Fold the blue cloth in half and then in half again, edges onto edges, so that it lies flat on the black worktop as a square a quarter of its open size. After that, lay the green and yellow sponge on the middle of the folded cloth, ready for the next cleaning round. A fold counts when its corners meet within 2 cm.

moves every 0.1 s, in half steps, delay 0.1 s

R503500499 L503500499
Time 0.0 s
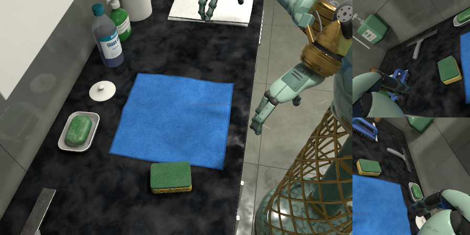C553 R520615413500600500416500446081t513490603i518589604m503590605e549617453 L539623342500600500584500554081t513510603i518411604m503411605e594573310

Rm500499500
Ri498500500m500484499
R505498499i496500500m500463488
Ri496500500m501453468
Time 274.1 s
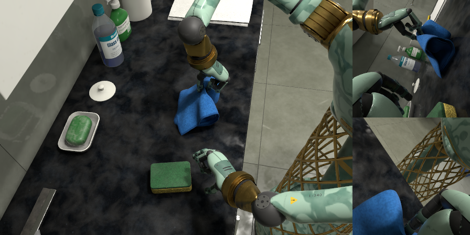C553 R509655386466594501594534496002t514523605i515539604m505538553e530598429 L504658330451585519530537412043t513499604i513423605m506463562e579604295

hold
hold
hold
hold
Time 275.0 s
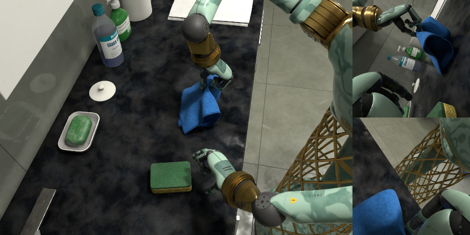C553 R511654387466594501594534496002t514523605i515539604m505538553e531597430 L504658330451585519530537412043t513499604i513423605m506463562e579604295

R504488505
hold
hold
hold
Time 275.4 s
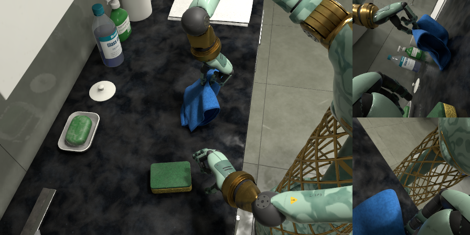C553 R511651388466594501594534496002t514523605i515539604m505538553e531597431 L504658330451585519530537412043t513499604i513423605m506463562e579604295

hold
hold
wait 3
R512506500
R522512499
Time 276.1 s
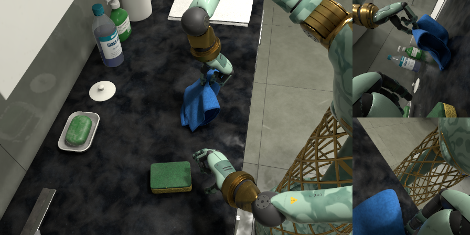C553 R511651388466594501594534496002t514523605i515539604m505538553e531597431 L504658330451585519530537412043t513499604i513423605m506463562e579604295

R524514498
R523516500
R523518500
R523518500
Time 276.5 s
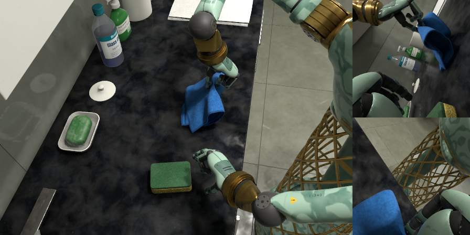C553 R515654388466594501594534496002t514523605i515539604m505538553e532598433 L504658330451585519530537412043t513499604i513423605m506463562e579604295

R522518499
R520518498
R519518499
R519518499
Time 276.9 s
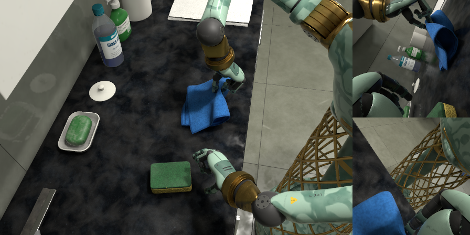C553 R519658388466594501594534496002t514523605i515539604m505538553e532600434 L504658330451585519530537412043t513499604i513423605m506463562e579604295

R514512499
hold
hold
hold
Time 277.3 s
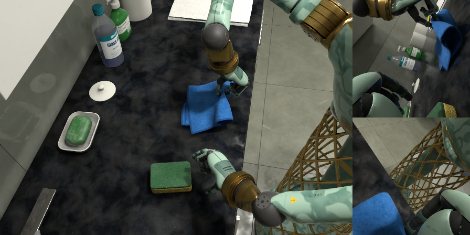C553 R521661387466594501594534496002t514523605i515539604m505538553e532600434 L504658330451585519530537412043t513499604i513423605m506463562e579604295

R509506501
R514514499
R515518497e493510496
R515518497
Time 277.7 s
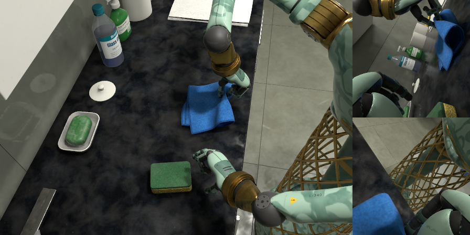C553 R522663387466594501594534496002t514523605i515539604m505538553e532601434 L504658330451585519530537412043t513499604i513423605m506463562e579604295

R515518497
R514518499
R513518498
R511518497
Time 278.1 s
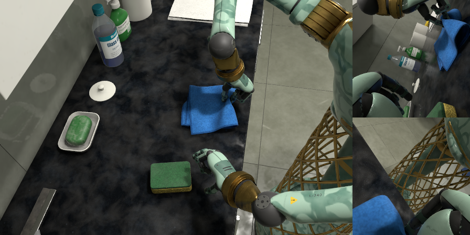C553 R525667387466594501594534496002t514523605i515539604m505538553e531603434 L504658330451585519530537412043t513499604i513423605m506463562e579604295

R510518499
R509514501
R507508500
hold
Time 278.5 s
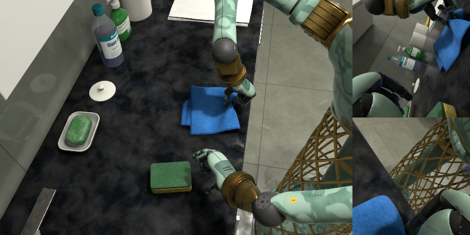C553 R526671387466594501594534496002t514523605i515539604m505538553e530603433 L504658330451585519530537412043t513499604i513423605m506463562e579604295

hold
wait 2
R495482501
R486462501
R479450500
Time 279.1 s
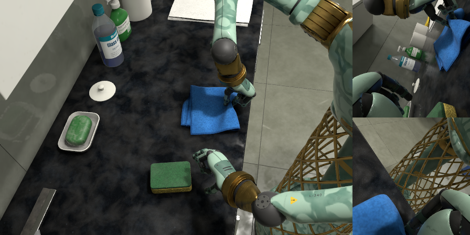C553 R525670387466594501594534496002t514523605i515539604m505538553e530603433 L504658330451585519530537412043t513499604i513423605m506463562e579604295

R477446500
R477444500
R478440499501500498500
R479438497
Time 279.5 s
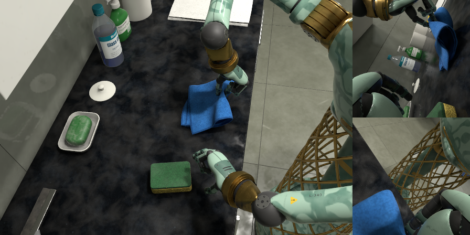C553 R520658387466594501594534496002t514523605i515539604m505538553e532600434 L504658330451585519530537412043t513499604i513423605m506463562e579604295

R481436493500500496500
R483434490500500493500
R481434489500500493500
R482436487500508493500
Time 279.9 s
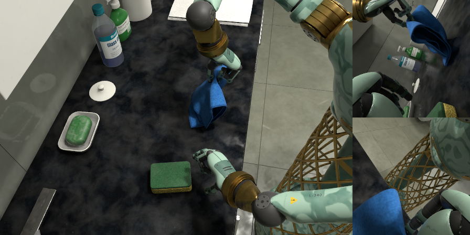C553 R515644385470595501595530496002t514523605i515539604m505538553e532594430 L504658330451585519530537412043t513499604i513423605m506463562e579604295

R486442485500518493500
R491462483499530495500
R496480484499538495500
R500490484498542496500
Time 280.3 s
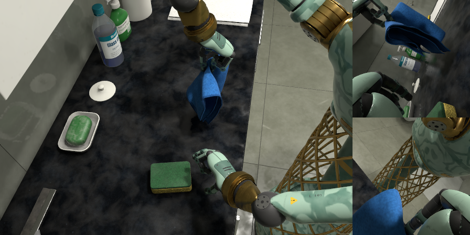C553 R511632382476597503595525483002t514524605i515539604m505538553e532589424 L504658330451585519530537412043t513499604i513423605m506463562e579604295

R502494485498544496500e497506498 L504500500
R502496485498546496500
R502496485498546496500
R502496485498544496500
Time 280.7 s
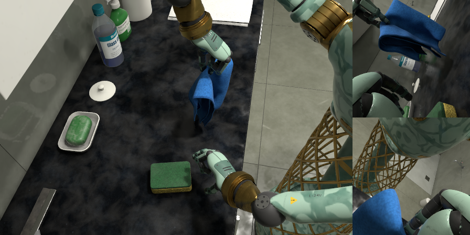C553 R510631379481598509586521453002t513524605i515539604m505538553e532589425 L504658330451585519530537412043t513499604i513423605m506463562e579604295

R502496485498544496500
R500496484499544497500
R502496485499544497500
R503498483498544499500
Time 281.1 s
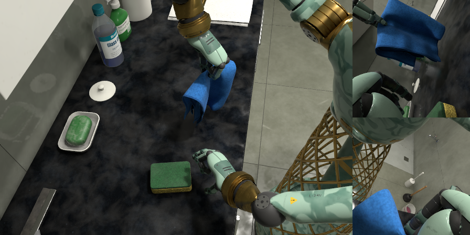C553 R510630376488598513565518427002t513524605i515539604m505538553e533588426 L504658330451585519530537412043t513499604i513423605m506463562e579604295

R503500483498544499500
R503500483500544500500
R502500485500544500500
R502498485499544502500
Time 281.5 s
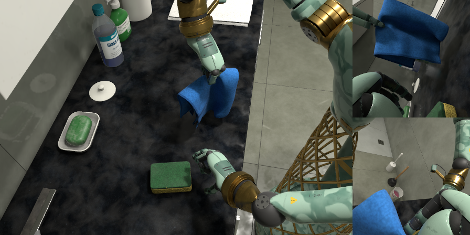C553 R510630372494599516538517409002t512524605i515539604m505538553e535587428 L504658330451585519530537412043t513499604i513423605m506463562e579604295

R505498484499544502500
R505500484500544500500
R502500485500544500500e506488494
R502500485500540500500
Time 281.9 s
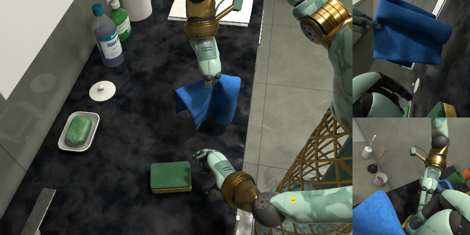C553 R510630369499599517506517402002t511524605i515539604m505538553e539584429 L504658330451585519530537412043t513499604i513423605m506463562e579604295

R503500488500534500500
R504500493500524500500
R505498496500514500500
hold
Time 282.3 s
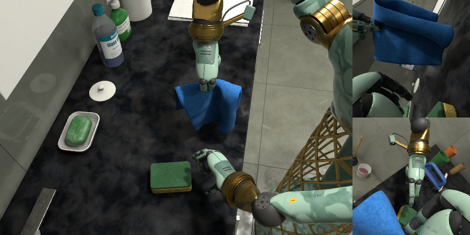C553 R510630366503599517481517403002t511524605i515539604m505538553e541581428 L504658330451585519530537412043t513499604i513423605m506463562e579604295

hold
hold
hold
hold
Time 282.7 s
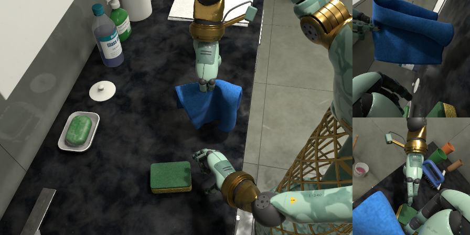C553 R510630366504598517478517404002t511524605i515539604m505538553e541580427 L504658330451585519530537412043t513499604i513423605m506463562e579604295

hold
hold
hold
hold
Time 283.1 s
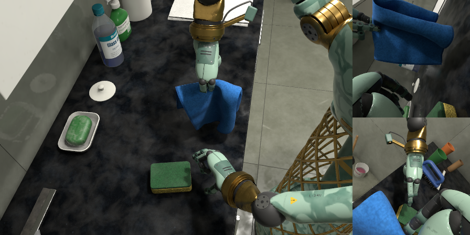C553 R510630366504598517479517404002t511524605i515539604m505538553e541580427 L504658330451585519530537412043t513499604i513423605m506463562e579604295

hold
hold
hold
hold
hold
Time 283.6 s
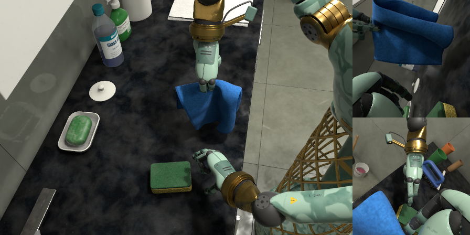C553 R510630366504598517479517404002t511524605i515539604m505538553e541580427 L504658330451585519530537412043t513499604i513423605m506463562e579604295

hold
hold
hold
hold
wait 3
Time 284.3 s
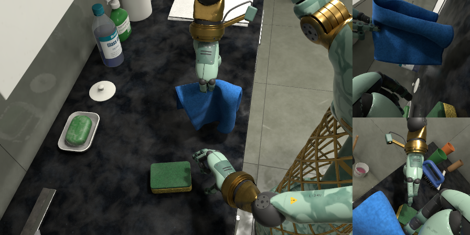C553 R510630366504598517479517404002t511524605i515539604m505538553e541580427 L504658330451585519530537412043t513499604i513423605m506463562e579604295

hold
hold
R508512514
R511522529e495524527
R512528539e493540540
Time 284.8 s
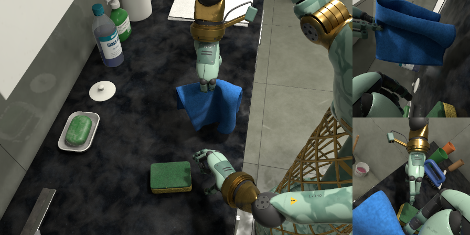C553 R510632368504598517479517404002t511524605i515539604m505538553e541581429 L504658330451585520530538412043t513499604i513423605m506463562e579604295

R514530543e493548544
R515528546e493560544
R514522543e491574543
R514518543e490582536
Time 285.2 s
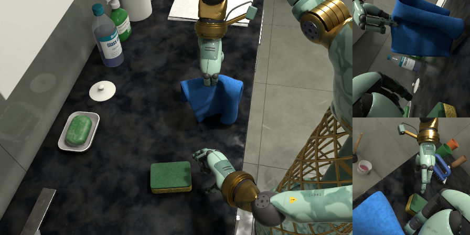C553 R512638378504599516479517404002t511524605i515539604m505538553e541592439 L504658331451585519530537412043t513499604i513423605m506463562e579604295

R514516543e496580530
R514512543e501572522
R513508540
R514506539
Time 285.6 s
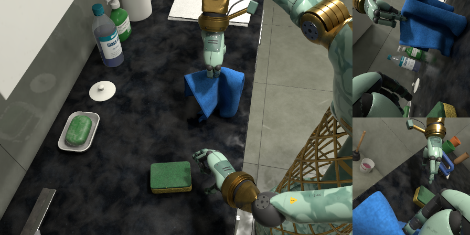C553 R514641387504599516478517404002t511524605i515539604m505538553e540611447 L504658330451585519530537412043t513499604i513423605m506463562e579604295

R514504539
R514504536
R512504530e512524507
R508502518
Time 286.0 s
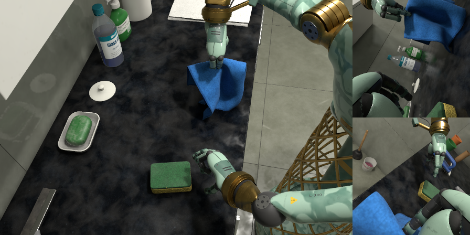C553 R516642395504599516478517404002t511524605i515539604m505538553e542623449 L504658330451585519530537412043t513499604i513423605m506463562e579604295

hold
hold
hold
hold
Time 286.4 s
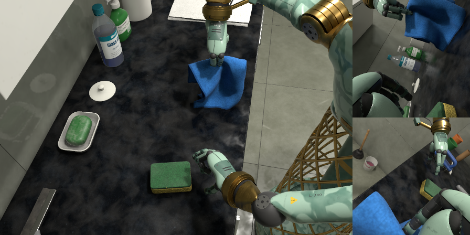C553 R517642397504598517479517404002t511524605i515539604m505538553e543624449 L504658330451585519530537412043t513499604i513423605m506463562e579604295

hold
hold
hold
hold
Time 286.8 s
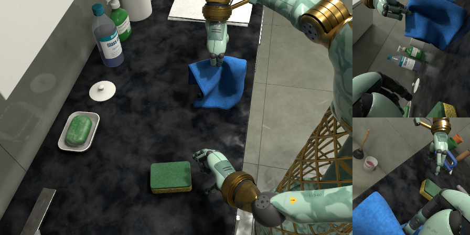C553 R516642397504598517479517404002t511524605i515539604m505538553e543624449 L504658330451585519530537412043t513499604i513423605m506463562e579604295

hold
hold
hold
hold
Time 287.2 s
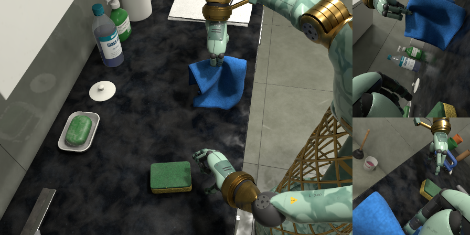C553 R516642397504598517479517404002t511524605i515539604m505538553e543624449 L504658330451585519530537412043t513499604i513423605m506463562e579604295

hold
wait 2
R508506514
R512514530
R515518541e524540507
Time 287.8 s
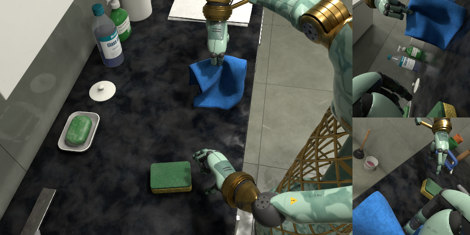C553 R517643399504599517479517404002t511524605i515539604m505538553e544626450 L504658330451585519530537412043t513499604i513423605m506463562e579604295

R515520546e531532511
R513522545500500500500e532530509
R512522542497500501500e534528509
R512522542496500502500e539526509
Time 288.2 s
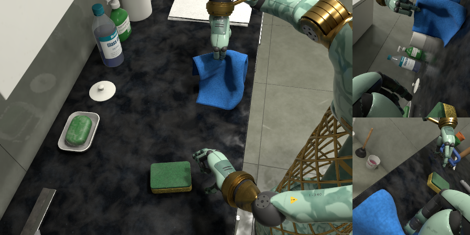C553 R519648409504599516479516404002t511524605i515539604m505538553e550635451 L504658331451585519530537412043t513499604i513423605m506463562e579604295

R514524543495500501500e542524508
R515524541495500501500e542520508
R513524540495500501500e542514508
R512522539495500501500e538508506
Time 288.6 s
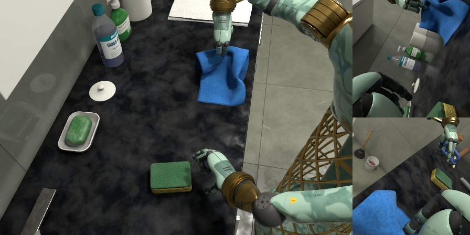C553 R522653418502599511478511403002t511524605i515539604m505538553e560641453 L504658330451585520530538412043t513499604i513423605m506463562e579604295

R513522538e535502507
R512522535e534498509
R510520534500500500500e530492508
R510518531e525488508
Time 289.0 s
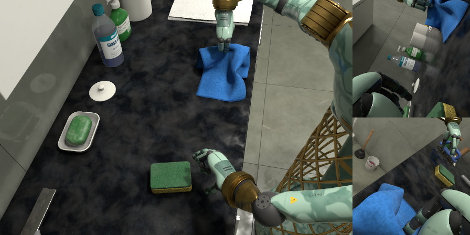C553 R524658426502600508478509403002t511524605i515539604m505538553e568642454 L504658330451585519530537412043t513499604i513423605m506463562e579604295

R510514527e523486509
R507508516
hold
hold
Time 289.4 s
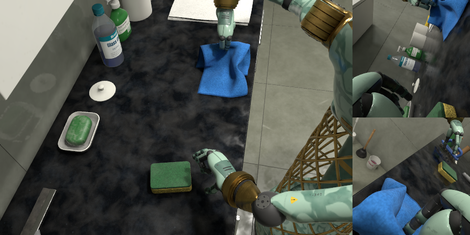C553 R525661431502600508478508403002t511524605i515539604m505538553e574640456 L504658330451585519530537412043t513499604i513423605m506463562e579604295

hold
hold
hold
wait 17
Le492496514
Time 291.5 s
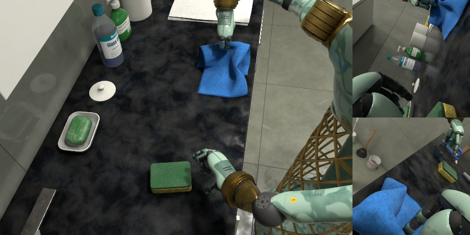C553 R525661431502600508478509403002t511524605i515539604m505538553e574640456 L504658330451585519530537412043t513499604i513423605m506463562e579604295

Le491492520
Le488488528
Le488488532
Lt500498500i500503500e488490532
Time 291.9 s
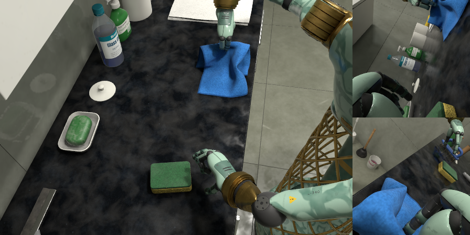C553 R525661431502600508478509403002t511524605i515539604m505538553e574640456 L504658330451585520530538412043t513499604i513423605m506463562e578602298

L507498511503498499500t500489500i500511500
L511498529506496497500t500488500i500512500
L516498549511492493500t500489500i500512500
L521498568515488490500t499491500i500512500
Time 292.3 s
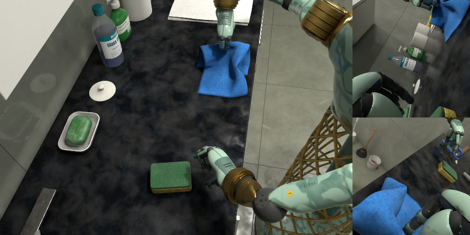C553 R524661431502600508478509403002t511524605i515539604m505538553e574640456 L505658333451585521532539414031t513491604i513432605m506463562e577599302

L522496580518488490500t500491500i500505500
L525496584520488489500t500492500i500506500
L524496586520486489500t500500499i500505499
L524496586520486489500t499500500i500502500
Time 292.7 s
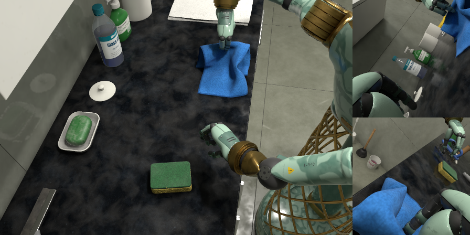C553 R525661431502600508478509403002t511524605i515539604m505538553e574640456 L508657350456586527543547422016t513480605i513441605m506463562e577598304

L527498585521486487500t500499500i500502500
L527500585521488487500t501494499i501505499m500500499
L524506581522488490500t500497500i500501500m499500500
L521512575521488492500t500497499i500503499e484512555
